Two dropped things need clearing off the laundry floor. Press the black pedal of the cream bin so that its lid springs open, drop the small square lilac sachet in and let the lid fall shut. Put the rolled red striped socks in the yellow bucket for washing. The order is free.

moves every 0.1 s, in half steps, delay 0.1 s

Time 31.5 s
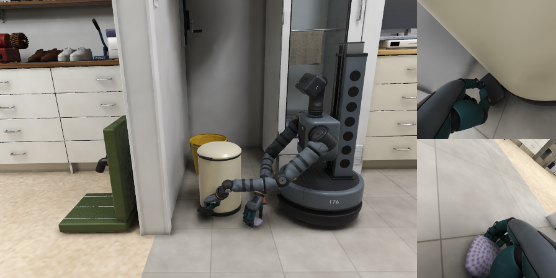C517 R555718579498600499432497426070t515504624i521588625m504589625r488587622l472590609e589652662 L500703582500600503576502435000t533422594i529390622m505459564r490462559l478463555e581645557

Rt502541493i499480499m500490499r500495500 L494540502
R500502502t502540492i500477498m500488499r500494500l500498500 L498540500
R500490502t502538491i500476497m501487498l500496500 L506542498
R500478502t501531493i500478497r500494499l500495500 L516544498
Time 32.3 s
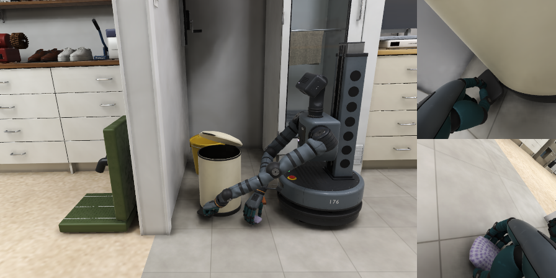C517 R555715580498600499432498427051t515517624i521582625m504583625r487583622l472581609e588651662 L498712583497600506576506435000t533422594i530385619m505459564r490462559l478463555e573635562

Rt499500500i500498500m500500501 Li498508503
Rt500499500i500499500m500501500 L512512500492500494500i498509503e500502506
R500498500t500499500i501500500 Li499510504
Rt500499500i500501500 Li499510504
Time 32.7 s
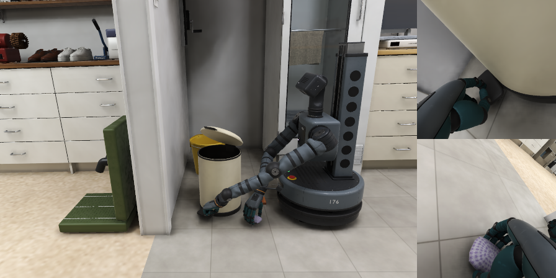C517 R555715579498600499432498426055t515513624i521582625m504584625r487583622l472581609e588651663 L498712583497600505576506435000t533422594i528386620m505459564r490462559l478463555e573635563

Rt500499500m500501500 Li499510504
Rt500499500 Li499512504
R502490502t500499500 L512514492492498496500i499513504e510514500
R504470502t500502500i500499500 L512516494488492500500e534548489
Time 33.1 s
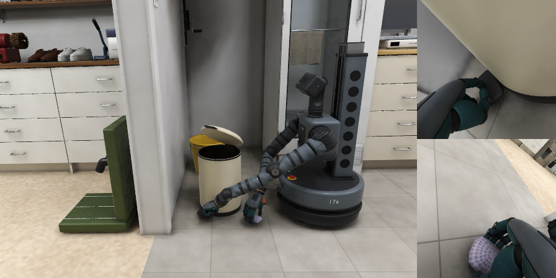C517 R555715580498600499432498426059t515510624i521584625m504585625r487583622l472581609e588651663 L498712583497600505576505436000t533422594i529387620m505459564r490462559l478463555e573636563

R506452500t501506500i500497500m500499500 L518520502488490502500i498513504
R504440502t501508500i500496500m500498500 L522524505488490502500i496513504
R504438504 L518524504488492500500i497513504
R506446506t500508500i500495500m500497500l500499500e482480510 L514526500490494498500i497514504
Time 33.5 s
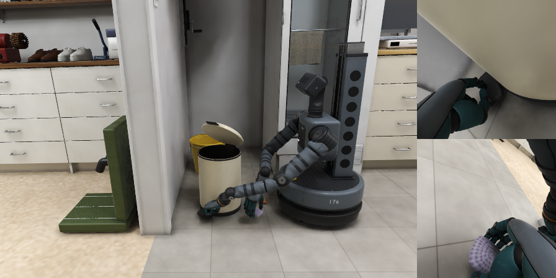C517 R556704580498600499432498427058t515511624i521583625m504585625r487583622l472581609e586648665 L498713584491600500580508441000t533422594i529388620m505459564r490462559l478463555e581646560

R504460506t499507500 L512524498492496496500
Rt499506500i500496500 Li497514504
R502496500t499504500i500497500m500498500 L510518496492500494500i498514505
Ri500498500m500499500
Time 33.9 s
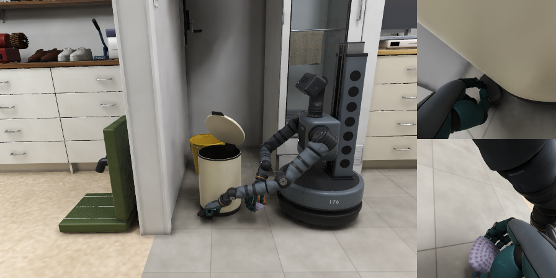C517 R557697581498600499432498427057t515511625i521583625m504584625r487583622l472581609e584646667 L499714585489599499582508443000t533422594i528389621m505459564r490462559l478463555e583648560

Rt500503500
hold
Rt500504500
Rt500506500i500497500
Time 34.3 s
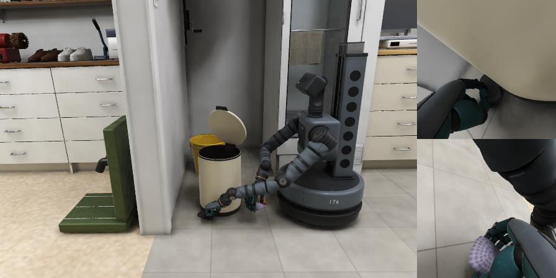C517 R557697581498600499432498426058t515510625i521583625m504584625r487583622l472581609e584646667 L499715585489599498582508443000t533422594i528392622m505459564r490462559l478463555e583648561

Li499511503
R502486506t500507500
R506458518500496502500
R513434534498490504500 Li500510502
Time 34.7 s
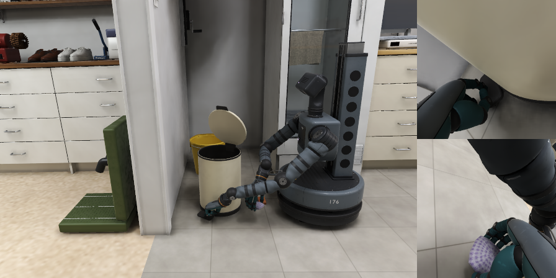C517 R557694582498600499433498426058t515511625i521583625m504584625r487583622l472581609e583645668 L499715585489599498582508443000t533422594i528392622m505459564r490462559l478463555e583648561

R519422548494484506500
R519416556494482506500
R513410554498484504500 Li500509502
R507404546504486504500t499505500e477436541
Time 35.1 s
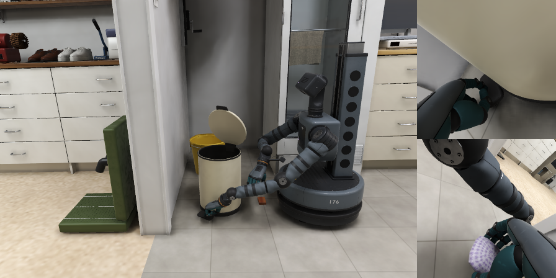C517 R561676592493600495442492419057t515511625i521583626m504584625r487583622l472580609e582639681 L499715584489599498582507443000t533422594i528392622m505459564r490462559l478463555e583648561

R501402534512490504500
R491400522520496503500 Li500510503
R480398511526502505500m500498500
R474396503530506507500t500507499
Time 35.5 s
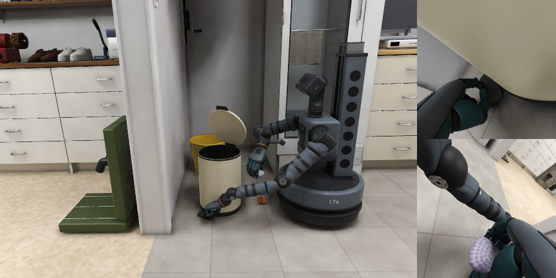C517 R559655599490599505446499416058t514511625i521583626m504584625r487583622l472580609e576624685 L499715584489599497582507443000t533422594i528392621m505459564r490462559l478463555e583648561

R472396497532508507500i500496500 Li501509503
R466400491534510509500e470390431 Le498498504
R460404489532514511500t500505500i500497500e486372438 Li501508503
R450410495528516515500t500503500i499498500e503380452
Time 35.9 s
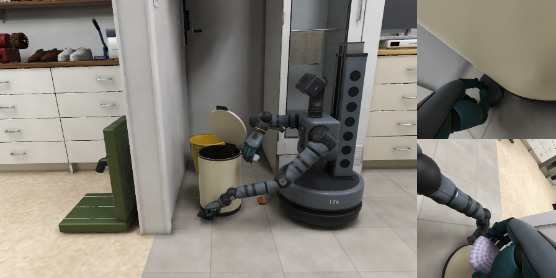C517 R552632600485594531440516422057t514511624i521582626m504584626r487584622l472580609e567602671 L499715584489599498582507443000t533422594i529391622m505459564r490462559l478463555e583648561

R438422510523518519500t500502500m500499500e515400470 Li500508502
R429438526521518523500i500499500e518426484
R419458538523514523500t500502500e514454490 Li500507502
R413476544527512521500 Li500507502
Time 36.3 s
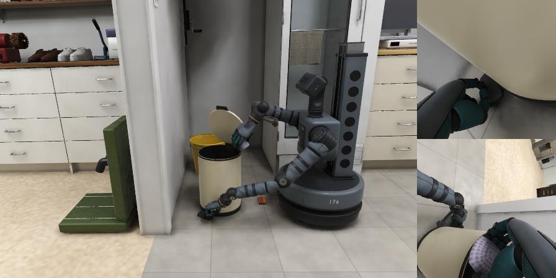C517 R537616604477583550427520434058t515510624i521583626m504584626r487583622l472580609e569579663 L499715584489599498582507443000t533422594i529391622m505459564r490462559l478463555e583648561

R415486550529510519500t500503500
R421490552528508517500t500505500i500498500 Li500506502
R431490552526506513500t500506500
R443490545520504511500i500497500
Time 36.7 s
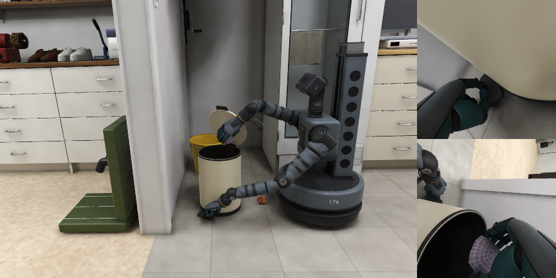C517 R518612616472567568420523445058t515510624i521583626m504584626r487583622l472580609e570576660 L499715584489599498582508443000t533422594i529391622m505459564r490462559l478463555e583648561

R459492533514502508500
R475494521508500504500
Li501506502
R500500502500500502500t500505500
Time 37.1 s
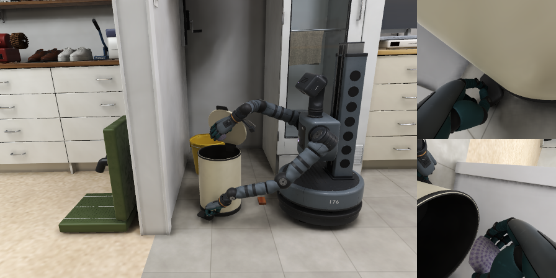C517 R510610623470559575418525448058t515510624i521583626m504584626r487583622l472580609e570576659 L499715584489599498582507443000t533422594i529391622m505459564r490462559l478463555e583648561

Ri499498500 Li501505502
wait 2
R500500500
hold
R500500500
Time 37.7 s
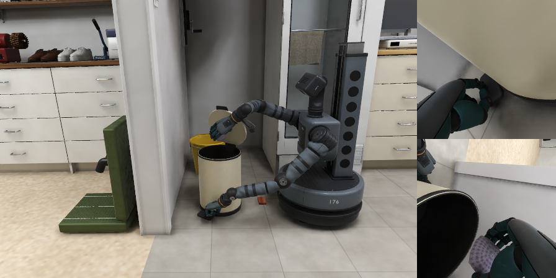C517 R510610623470559575418524448058t515510624i520583626m504584626r487583622l472580609e570576660 L499715584489599498582507443000t533422594i529391622m505459564r490462559l478463555e583648561

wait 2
Rt500503500i500498500 Li500505501
Rt500501500i500499500m500499500r500499500
Rt500499500i500501500m500501500r500501500l500501500 Li500504501
Rt500498500i500502500m500502500r500502500l500502500
Rt500498500i500503500m500503500r500503500l500503500
Rt500497500i500503500m500503500r500503500l500504500
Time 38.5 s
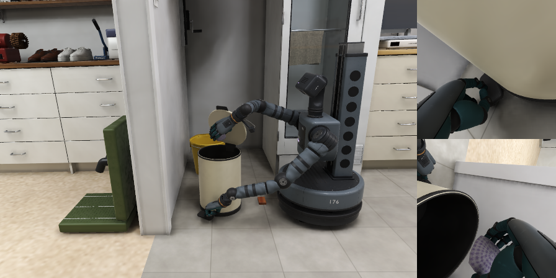C517 R509610623470559575418524448061t515508624i521585626m504585626r487585622l472582609e570576660 L499715584489599498582507443000t533422594i529390621m505459564r490462559l478463555e583648561

Rt500492500i500508500m500508500r500508500l500511498
Rt500488500i500512500m500512500r500513500l500515496
Rt500486500i500512501m500514500r500515500l500515495
hold
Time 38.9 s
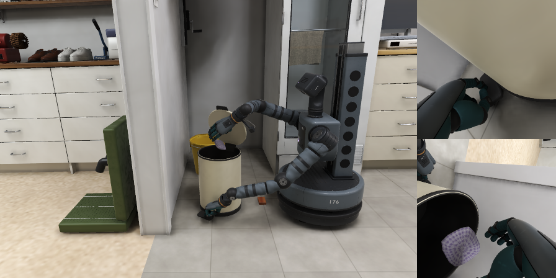C517 R509610623470559575418524448082t515499625i521595626m504596626r487596622l472595607e570576660 L499715584489599498582507443000t533422594i529390621m505459564r490462559l478463555e583648561

Ri500505500
Li501505502
hold
R502498502
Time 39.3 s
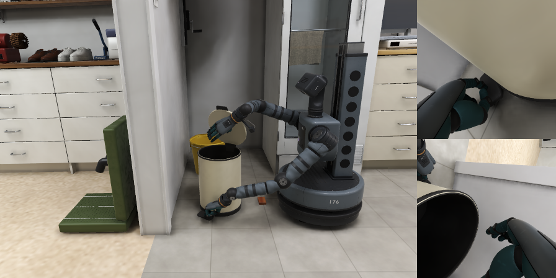C517 R509610623470559575418524448095t515492624i521601626m504602626r487603622l472601604e570576660 L499715584489599498582507443000t533422594i529390621m505459564r490462559l478463555e583648561

hold
hold
R510500494498500498500 Li500504502
R531508477492498496500
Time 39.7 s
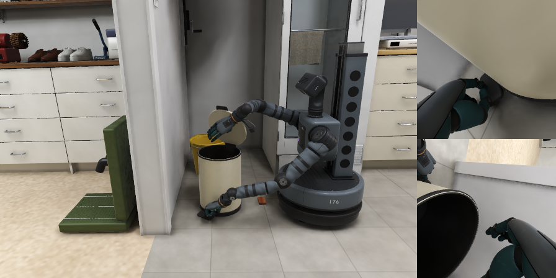C517 R510610623470559575418524448095t515492624i521600626m504603626r487603622l472601604e570576660 L499715584489599498582507443000t533422594i529390621m505459564r490462559l478463555e583648561

R555514461482496492500
R573514452474494489500e500502512
R583514450472492487500e500502514 Li501503501
R589514448470490483500e496510510
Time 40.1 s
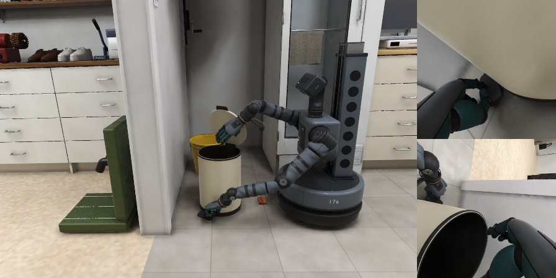C517 R523613613471572563422521441095t515492624i521600626m504603626r487603622l472601604e570576661 L499715584489599498582508443000t533422594i529391622m505459564r490462559l478463555e583649561

R589520452471488481500e494518510 L508500498i501502501
R585530458475486477500e492524510 L508482496
R581530468479486479500 L506456490i500504501
R580520480486490484500 L506430482i499504501
